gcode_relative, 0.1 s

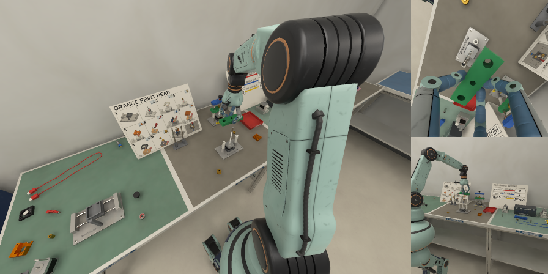R 436 -210 208, 1 -1 -100, 100 0 1, 27, tips 0 -35 146, 7 11 142, -12 10 142. Base. Head -31 48. Camera 41 169 652, 57 -34 -74, -52 -86 0

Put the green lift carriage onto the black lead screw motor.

G91 G1 X-7.2 Y1.9 Z-2.0 A-0.2 B0.7 C1.0 S11.8
